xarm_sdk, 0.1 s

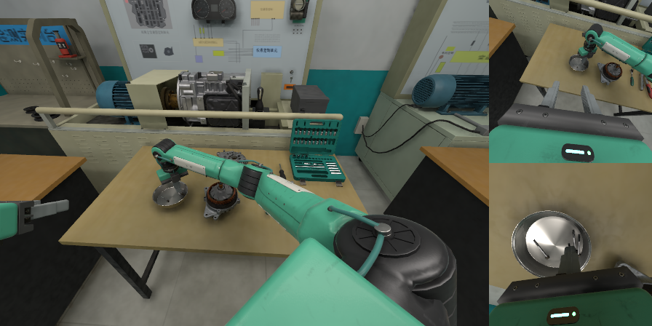R 754 -228 47, -2 -2 -100, -11 -99 2, 0. L 550 73 363, 59 -50 -64, -65 -76 0, 44. Camera 121 -57 653, 59 -53 -62, -67 -75 0
right.set_servo_cartesian([753.9, -228.1, 46.6, 178.9, 1.0, -6.4])
right.set_gripper_position(0)
left.set_servo_cartesian([550.4, 73.1, 362.8, -179.6, -50.4, -40.5])
left.set_gripper_position(343)

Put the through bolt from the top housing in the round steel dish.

right.set_servo_cartesian([756.0, -226.9, 41.0, 178.9, 1.0, -6.4])
right.set_gripper_position(13)
left.set_servo_cartesian([550.6, 73.1, 362.8, -179.5, -50.4, -40.6])
